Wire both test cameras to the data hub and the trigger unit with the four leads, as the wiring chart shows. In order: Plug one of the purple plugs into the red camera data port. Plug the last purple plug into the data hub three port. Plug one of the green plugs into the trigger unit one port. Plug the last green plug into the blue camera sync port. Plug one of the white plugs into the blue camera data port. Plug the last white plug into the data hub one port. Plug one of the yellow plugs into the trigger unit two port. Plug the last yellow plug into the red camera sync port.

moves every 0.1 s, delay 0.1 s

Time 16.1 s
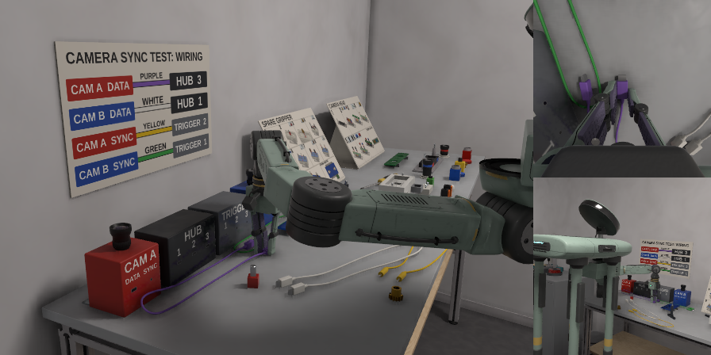C515 R503611523500600500585500447016e524560436

R498474498500498500500
R497463493500493500500e504480497
R492457485500484500500e506475493
R487454476500475500500e509474486
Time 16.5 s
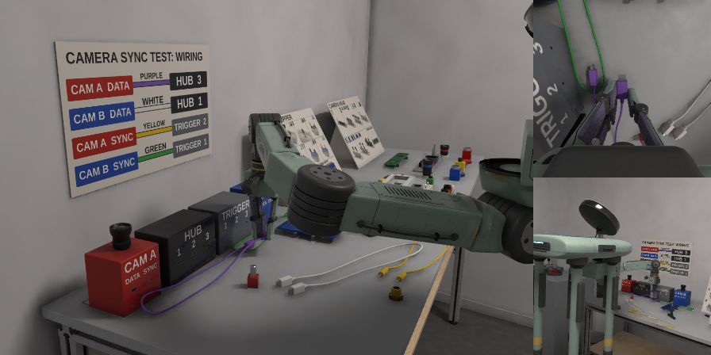C515 R501596520500600500590500457016e526553434

R481460465500469500500e511478478
R475473454500467500500e512485472
R470485446500466499500e513492467
R470495445500467499500e514496467
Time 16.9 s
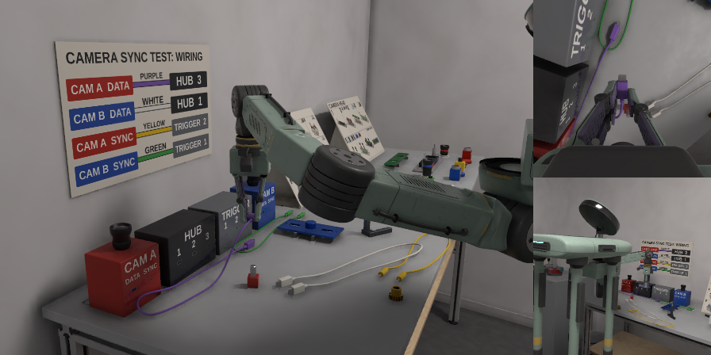C515 R491584501500600500600500503016e531546423

R470499443500466500500e514497468
R470500443500466501500e514500470
R470500444500467501500e513499475
R469501444500466500500e512498480
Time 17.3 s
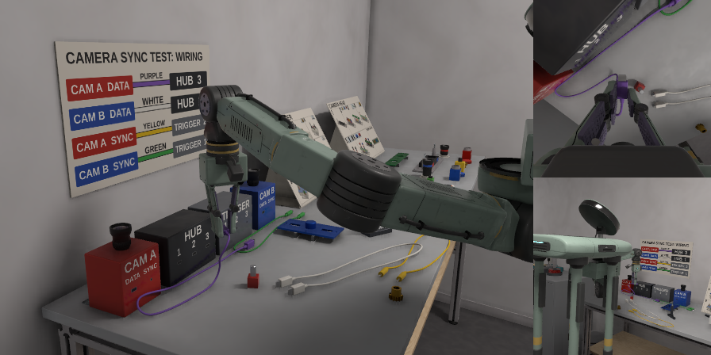C515 R478583476500600501586500551016e537545411

R469501445500467500500e509499485
R468503444499466501500e507500488
R468510452499473501500e504504493
R466522459499481501500e497511499
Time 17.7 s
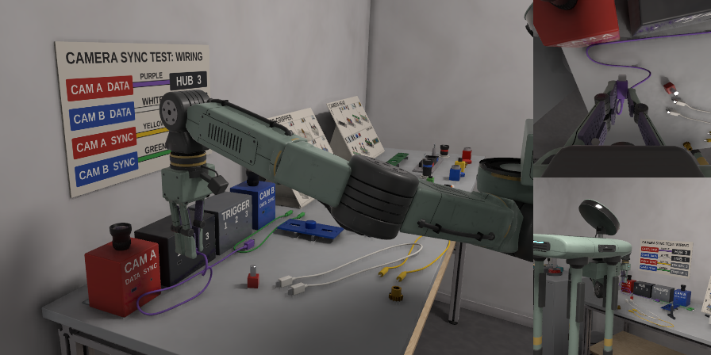C515 R465585453499600501553500585016e540546406

R470531477500491501500e491516505
R476535495e489517509
R482531507
R485521510
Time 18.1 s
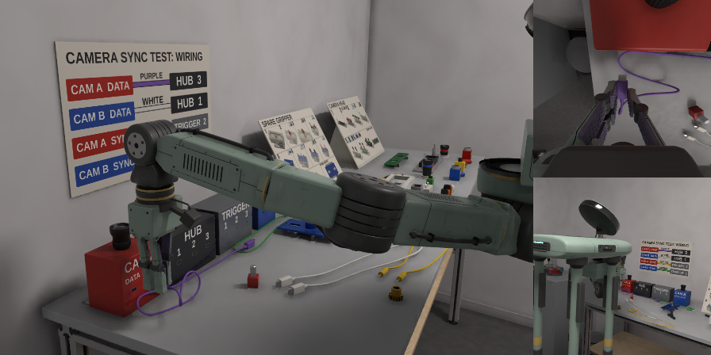C515 R454599448499600501545500589016e536553409

R490510507
R495504504
hold
hold
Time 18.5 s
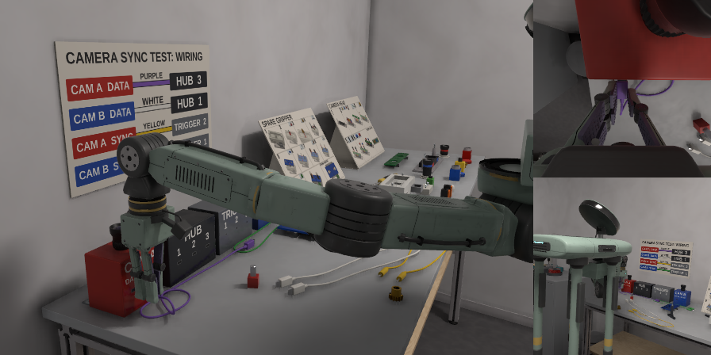C515 R452601450498600501546500589016e534554412

hold
R499499501
R497499502
R496500503
R496500502
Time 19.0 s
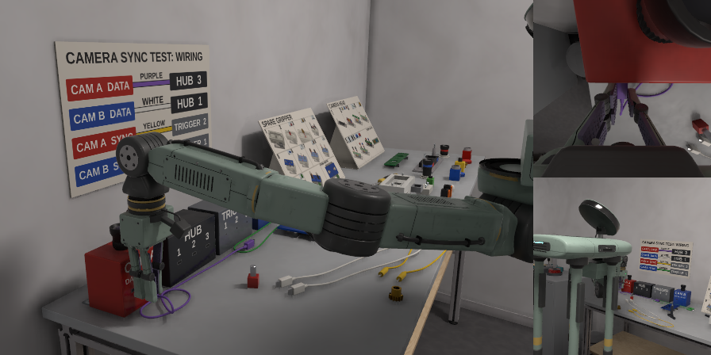C515 R451601450498600501546500589016e533554413

R496500502
R495500503
R495500503
R495500502
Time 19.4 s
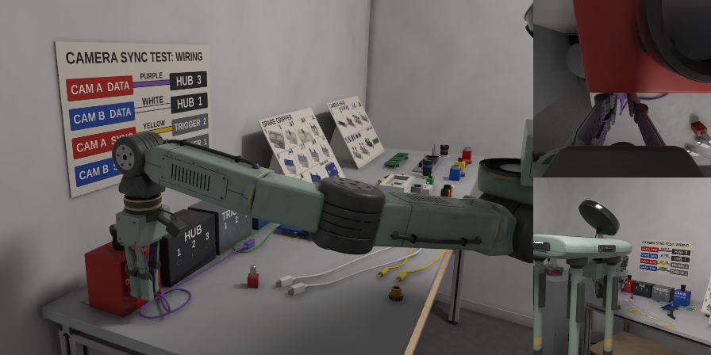C515 R449601451499600501546500589016e532555416

R494500503
R494500504
R493500505
R493500505
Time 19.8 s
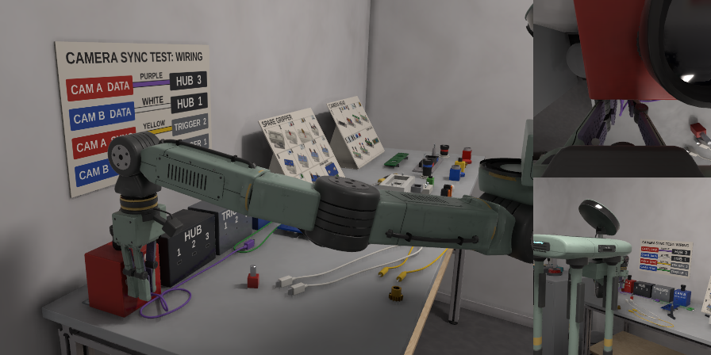C515 R447601452500600500546500589016e530555419

hold
R496500503
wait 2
R498500502501500501515
R500500501501500501512
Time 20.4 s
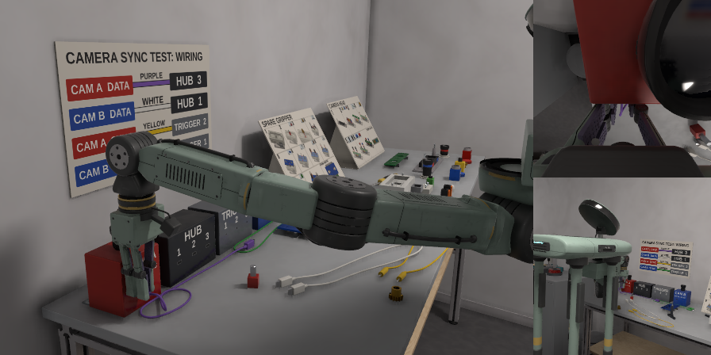C515 R447601452500600500546500589016e530555419

R502500500
R501499498500500501500
R502491498
R504480499500501500500e504487499
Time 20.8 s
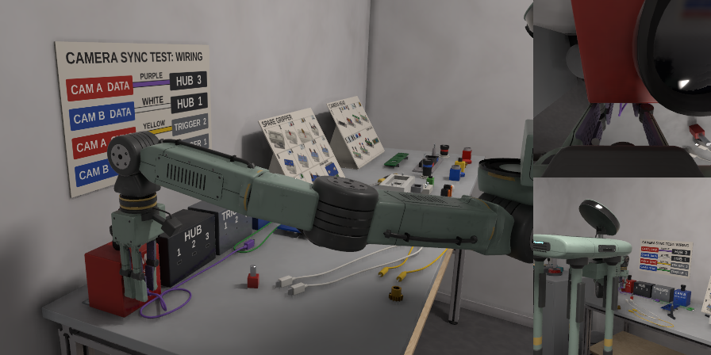C515 R447601452499600501546500589028e531554418

R508468503500505500500e504481501
R513462509500511500500e505480501
R523468526500521500500e505484499
R531480543500530500500e502490500
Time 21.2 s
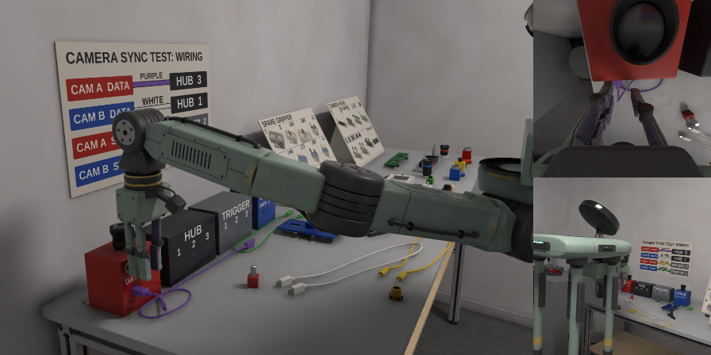C515 R452587455499600501555500583028e533547418

R535490554499535499500e500495504
R536497557499536499500e497498509
R536500559500537499500e495500513
R535500557500536499500e493502517
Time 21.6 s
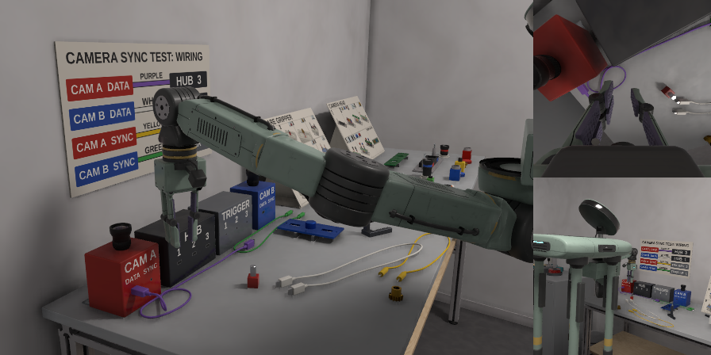C515 R466584477499600500589501546028e532545420

R536500560500537499500e491502522
R536501558500536500500e491502524
R535501557501535501500e493501524
R534502557502535503500e493503525
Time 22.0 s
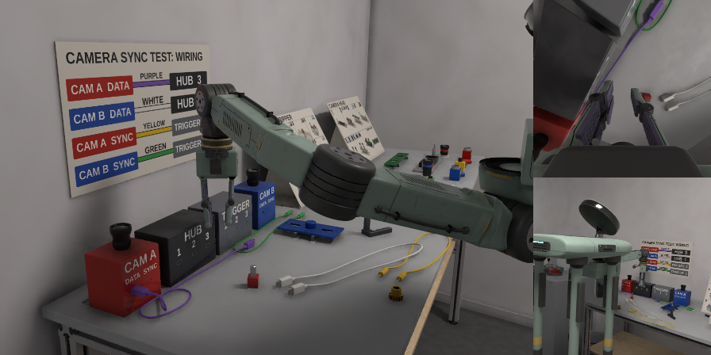C515 R481584502499600500600501493028e529546430

R532508556502535505500e493506524
R526518549502531506500e493510521
R515529535502519506500e494515512
R504535520503506505500e495518502
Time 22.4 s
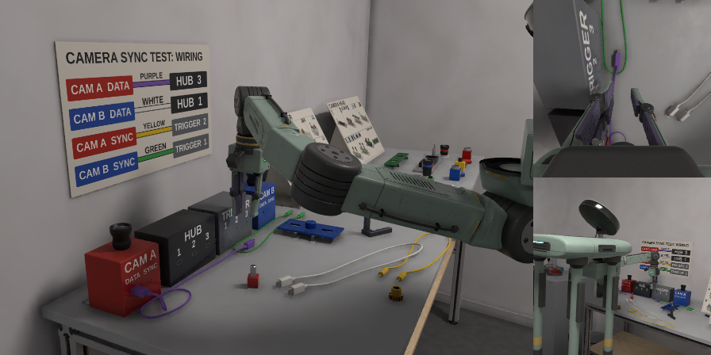C515 R493589525492600504585509448028e526549439

R498531509504500504500e497516494
R497521503504499504500
R498511500
R499504500501500501500
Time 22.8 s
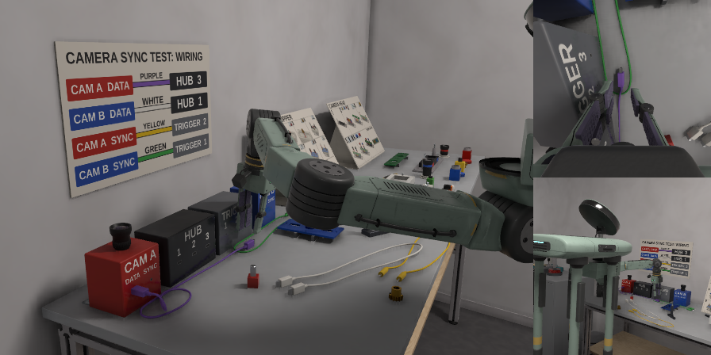C515 R493600529486599508583516447028e525554437

hold
R500499500
hold
hold
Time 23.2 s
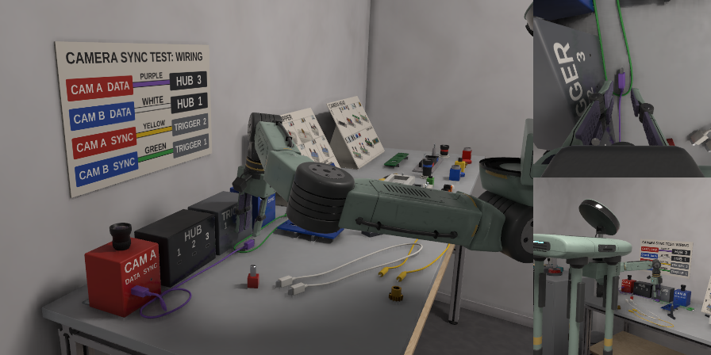C515 R493600529485599509583517447028e525555437

R500500499
hold
hold
hold
R499505501499500498492
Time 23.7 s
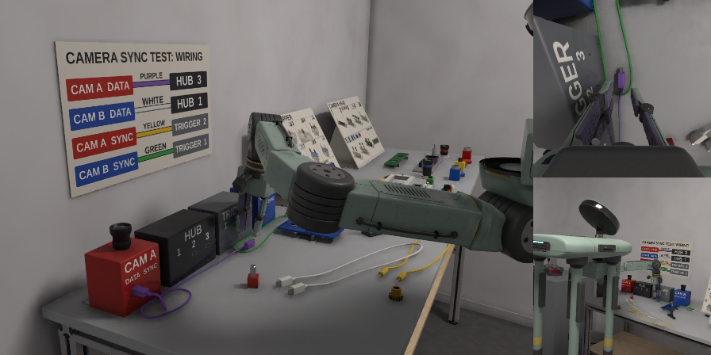C515 R493600528485599509583517447028e525555437

R497510502498500496500
R496514503497500496500
R497515503498500497500
R498514502
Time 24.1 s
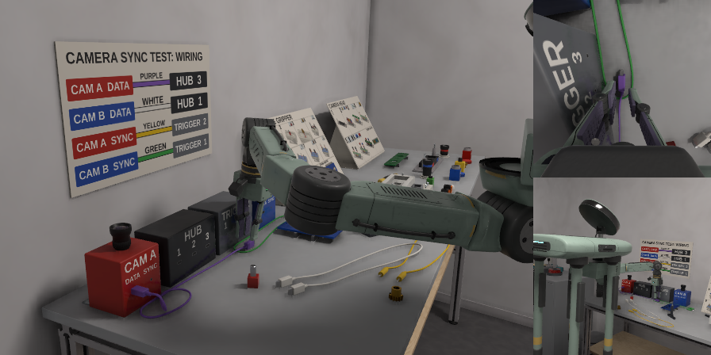C515 R492606529491599506584511447020e524557440

R499512501
R499508501499500500500
R499505501
R500503500500500500500
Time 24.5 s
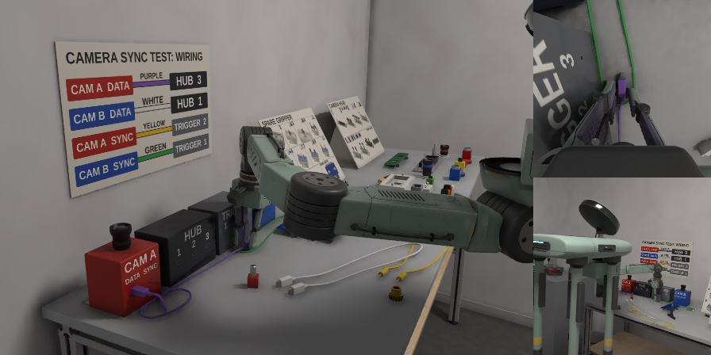C515 R491609530491599505584510447020e523559441

hold
hold
R500499500500500500480
hold
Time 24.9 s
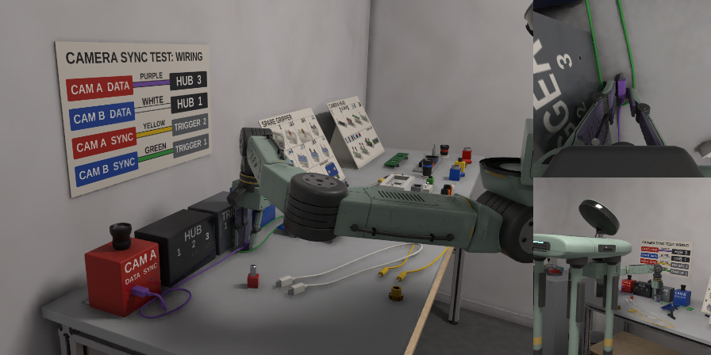C515 R491610530491599505584510447020e523560441

hold
hold
hold
hold
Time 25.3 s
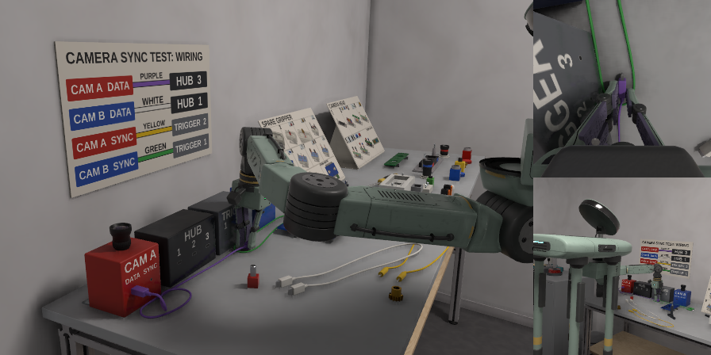C515 R491610530491599505584510447011e523560441

hold
R501496500
R502492499500501499500e501493500
R506491495498504498500
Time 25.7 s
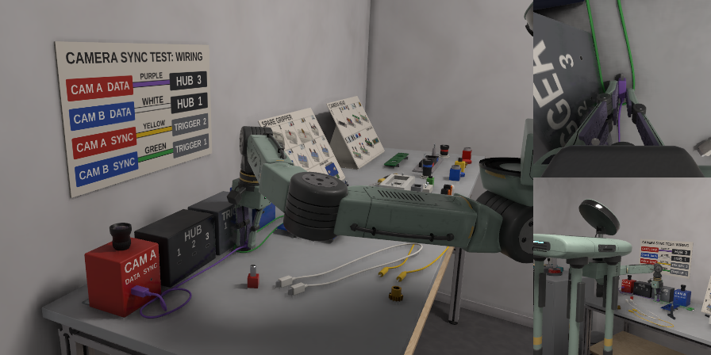C515 R492608530492600505584510446011e523558441

R510493492497507497500
R513498490497509496500
R513502490497509495500
R511506492497507496500
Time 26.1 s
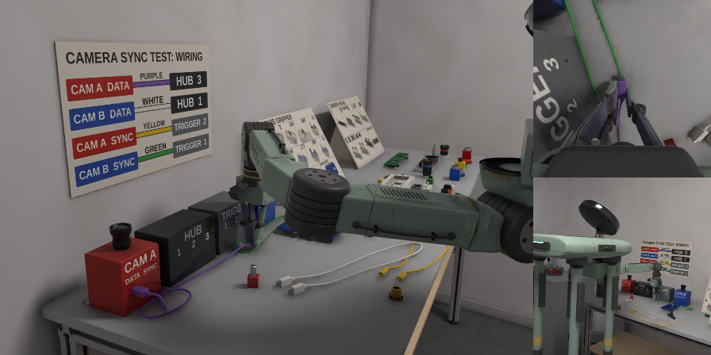C515 R496607526497600502577503437011e524558439

R508508494498505497500
R504507496499503498500
R501505499499501499517
R500502500
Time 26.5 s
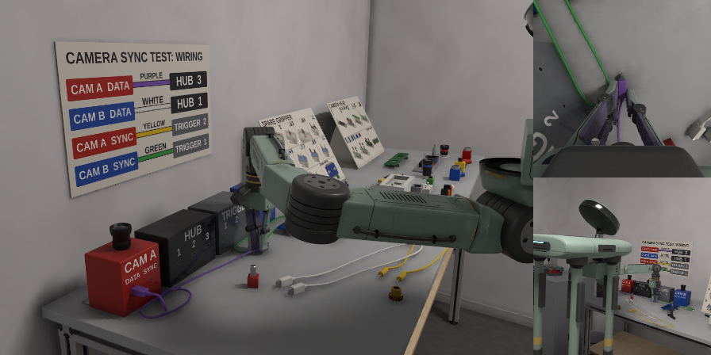C515 R499610524500600500574500433011e524560438

hold
hold
hold
hold
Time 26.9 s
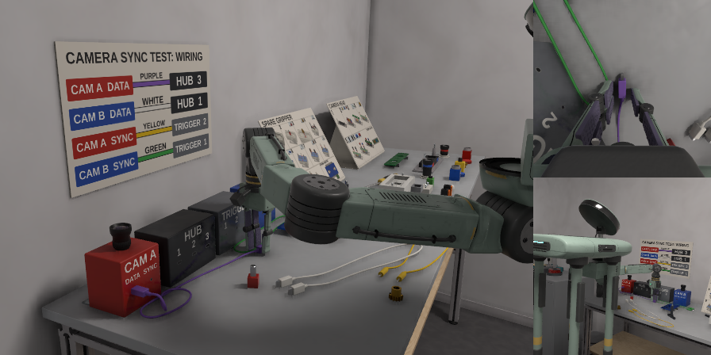C515 R499610524500600499574499433028e524560438

hold
R500495500
R500490500
R500486500e502490499
R500485500
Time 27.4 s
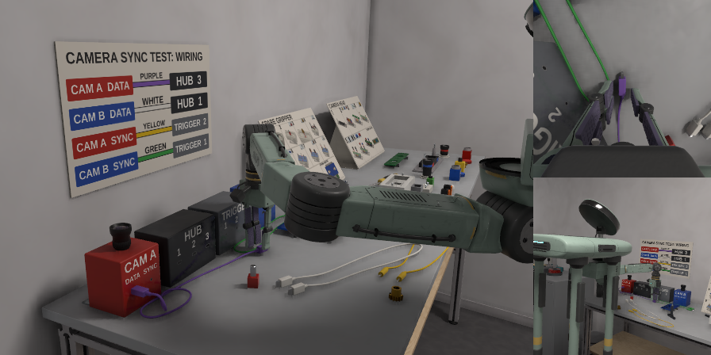C515 R499606524500600500574500433028e524558439

R500490500
hold
R500500500
hold
R500500500500500500484
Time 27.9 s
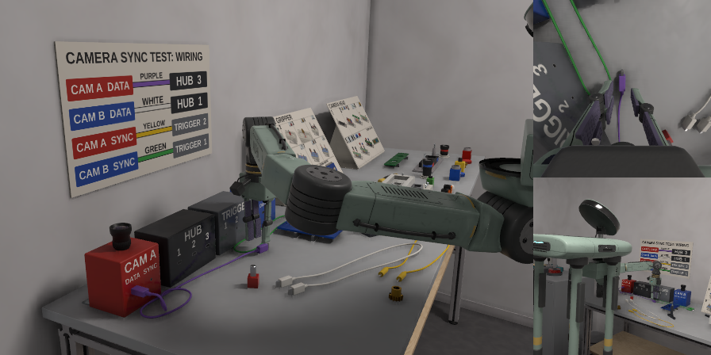C515 R499603524500600499574500433028e524556439

R499503501500501500500
R498506502
R498507502
R498507502
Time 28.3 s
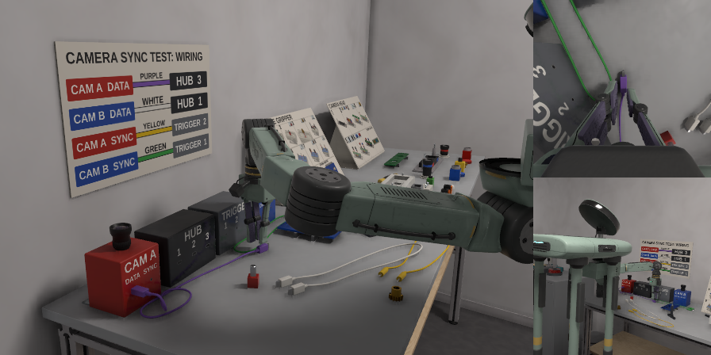C515 R498605525500600499574499432012e524557440

hold
hold
hold
R500500500500500501497
R500500500
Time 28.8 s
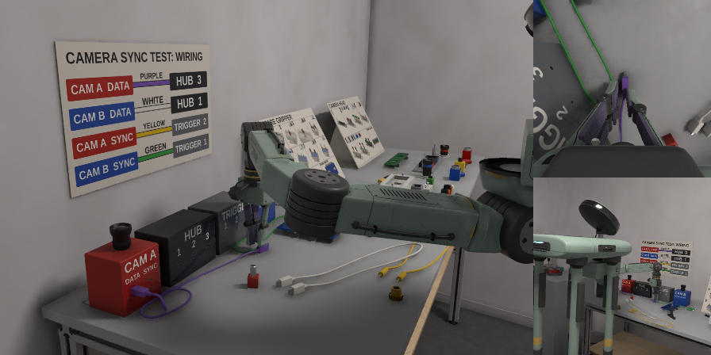C515 R498606525500600499574500432012e524558440

hold
hold
R500501500
R500505500
R502506499500500499500
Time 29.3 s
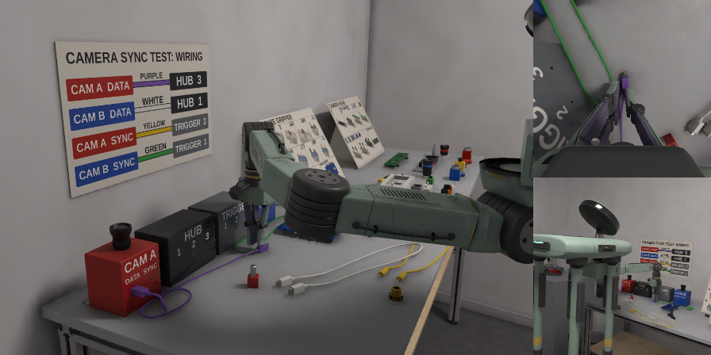C515 R498607525499600499574500432008e524558440

R504502496498500497500
R506501494497501496500
R506502494497500497500
R506503494497500497500
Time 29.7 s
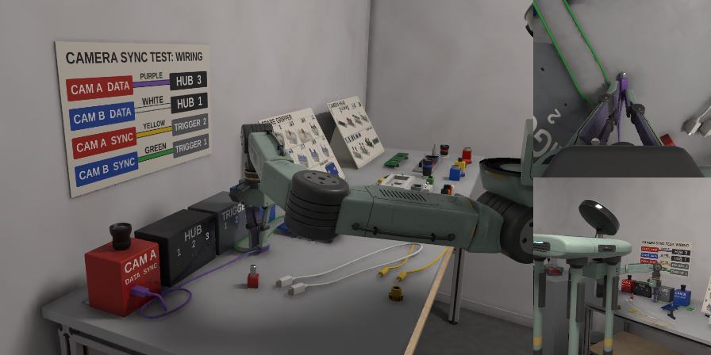C515 R500608523503600497573495432008e524559440

R506504494496500496500
R506503495
R504500496e501496497
R503499497500500499492
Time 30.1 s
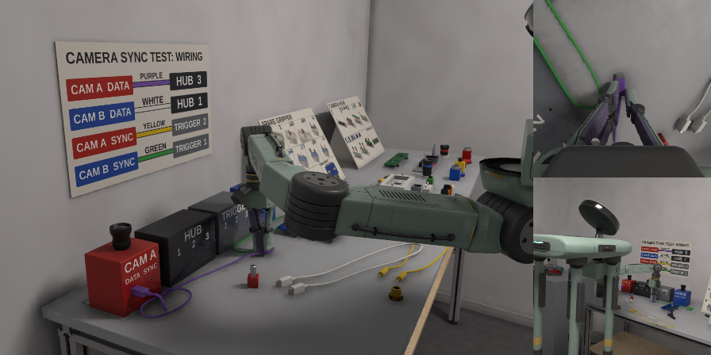C515 R502608521507600493573490432008e524559439

hold
R498501502
R492501508
R491500509
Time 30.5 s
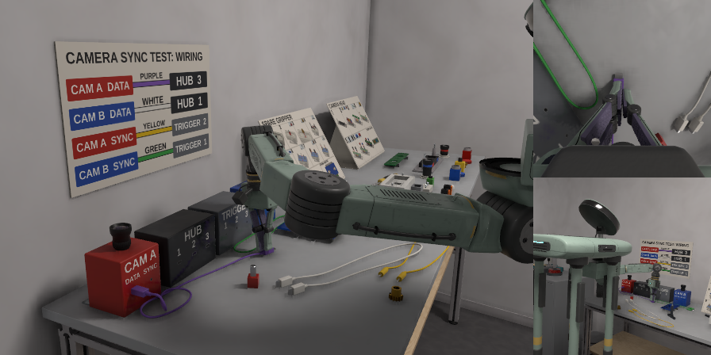C515 R502609521508599493573490432000e523558441

R495500506
R498500501500500501526
hold
hold
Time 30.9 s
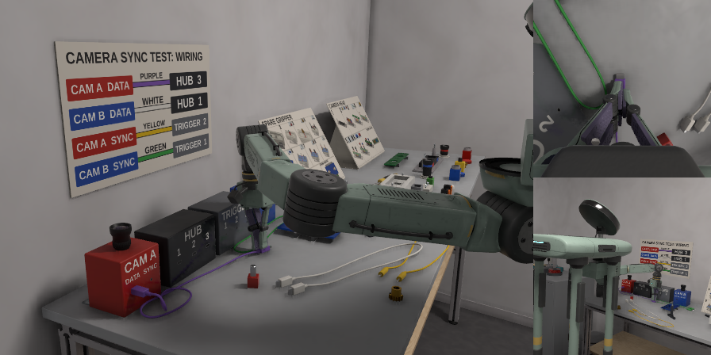C515 R500609523507599493573490432001e523559442

hold
hold
hold
hold
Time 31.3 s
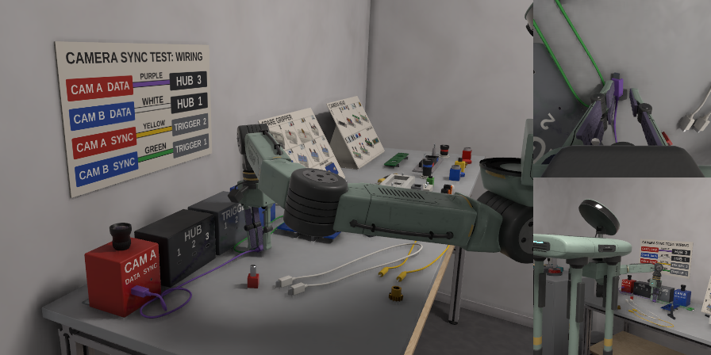C515 R500608523507600493573490432026e523558442

hold
R502502498
R506502494
R507505493502500502500
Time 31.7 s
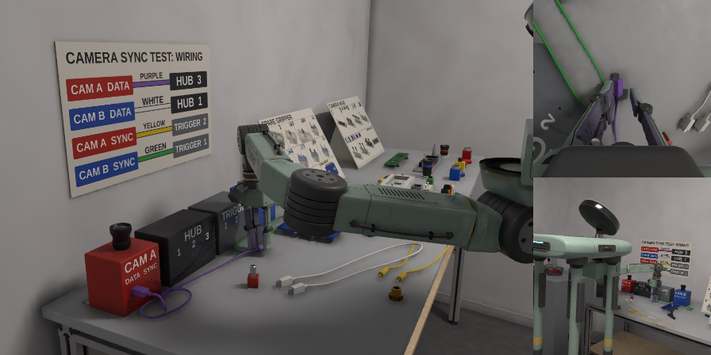C515 R500608523507600493573490432026e523558441

R504509496505500506500
R501510499506500506490
R500510500
hold
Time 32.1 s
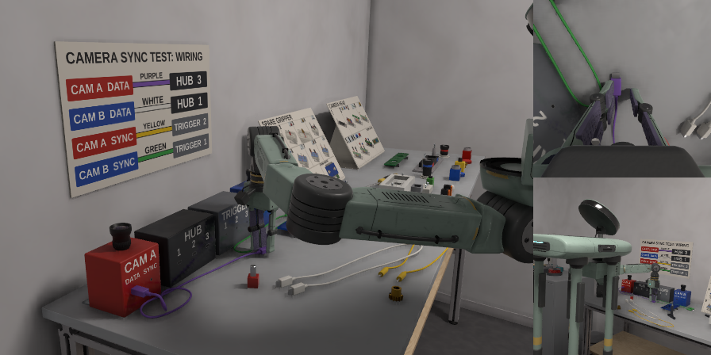C515 R501609522499600501573501432023e524560435

hold
hold
hold
hold
R501503499
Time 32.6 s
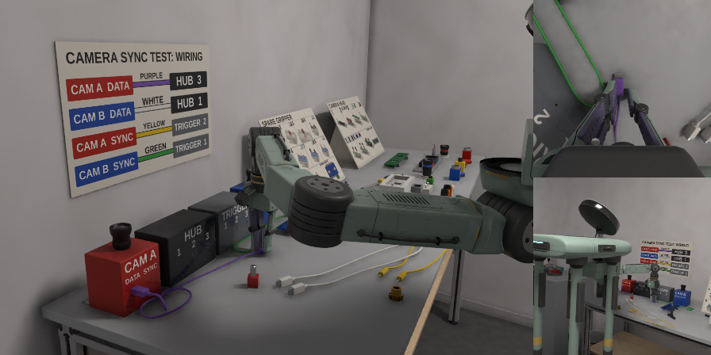C515 R501609522498600501573502432017e524560435

R500495500498500498511e500494505
R498487502e501489505
R497481503
R498486503
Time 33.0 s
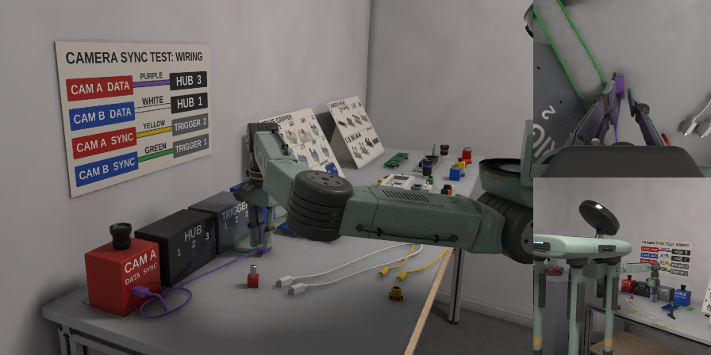C515 R500604523500600500573500432026e525556437

hold
R500500500
hold
hold
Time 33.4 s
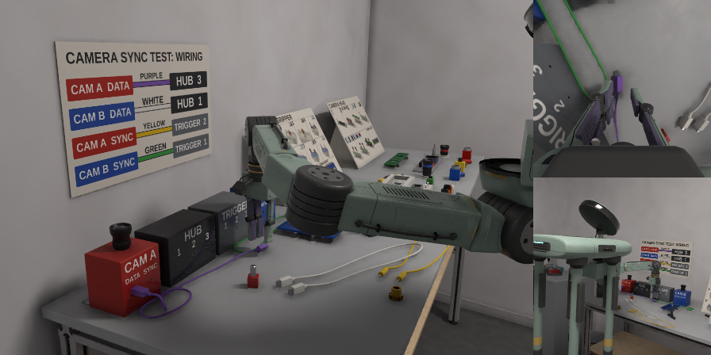C515 R500603523500600500574500432028e524556437

hold
R496503503500501500484
R493506506500501500481
R494507506
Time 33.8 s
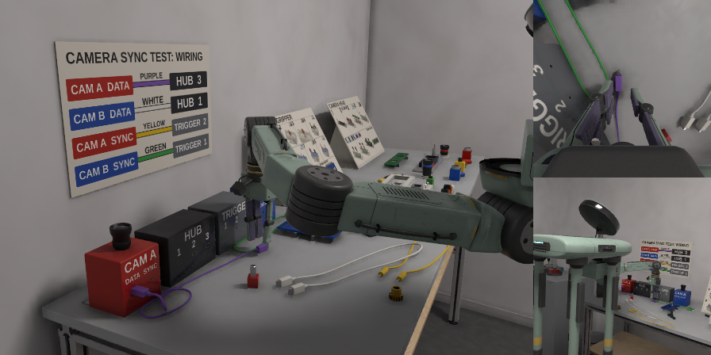C515 R499604524500600500573500431024e524557439

R496506503
hold
R500502500
R500505500
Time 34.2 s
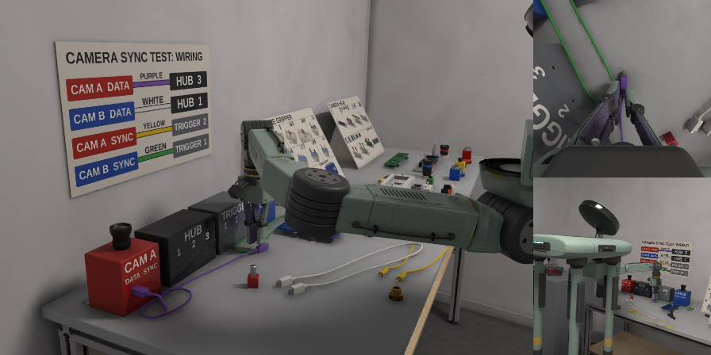C515 R498606525500600500573500432008e524558440

R500508500
R501506499499500499500
R503502497498500498500
R505502496497500497500
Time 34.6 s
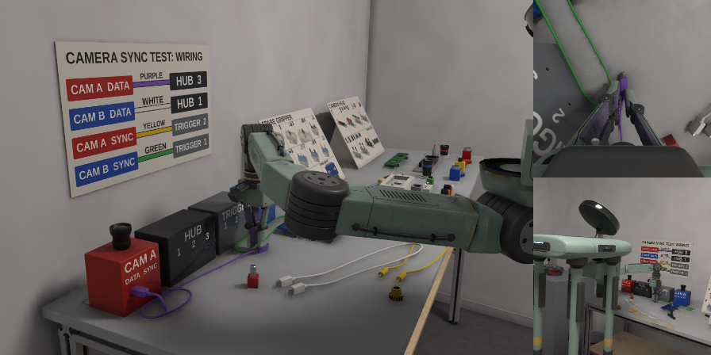C515 R498608524501600498573498432007e524559440

R505503495496500496500
R505504495496500496500
R506504495497500497500
R505502495498500498500
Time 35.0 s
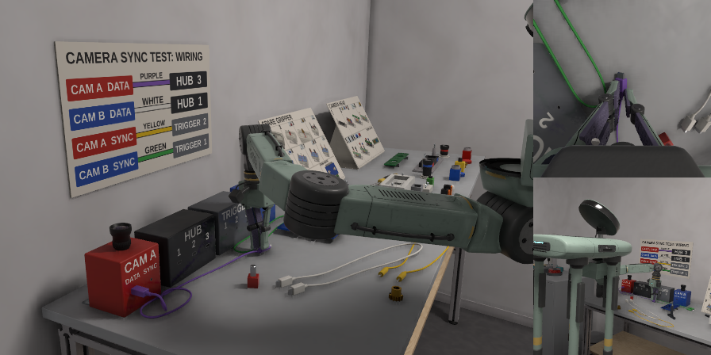C515 R500608522506600494573491432008e523559441

R504500497499500499492e501495498
R502500498e501495498
Re500499500
R497501503
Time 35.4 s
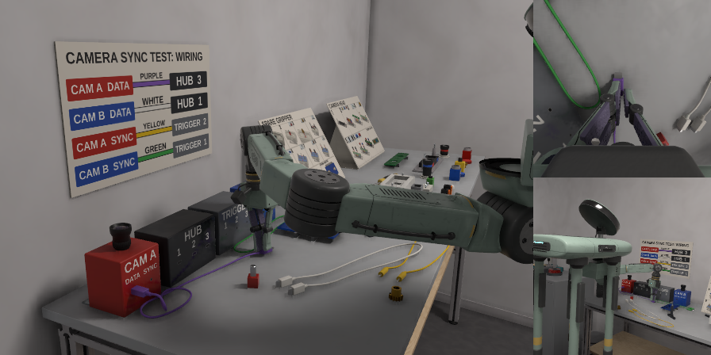C515 R502608521507599493573490432000e524558440

R493501507500500500514
R493500507501500501500
R494499505502500502526
R495498504503500503500
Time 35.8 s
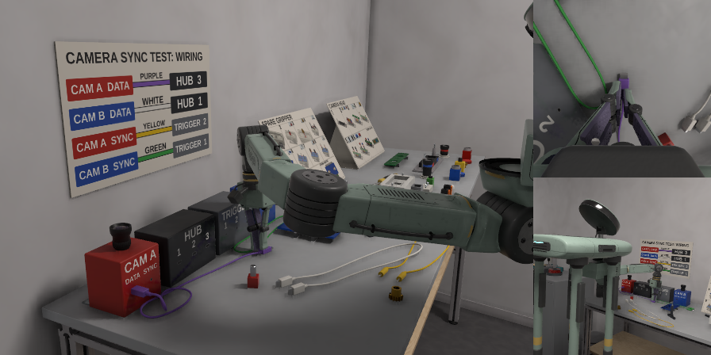C515 R499608524506600494573491432010e523559442

R496499504
R498500502501500501500
hold
hold
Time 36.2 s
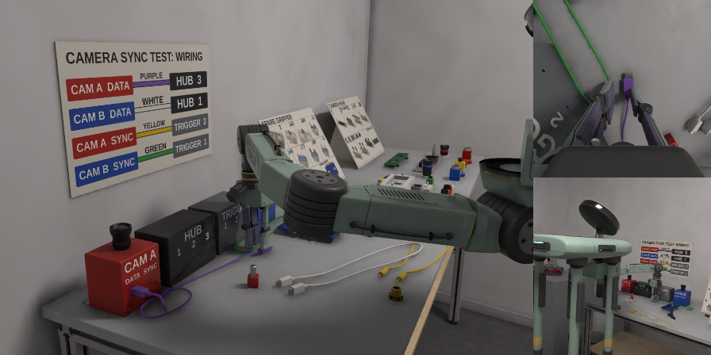C515 R498608525504600496573494432026e523559442

hold
R501500499498500498500
R503500498497500497500
R505501496497500497500
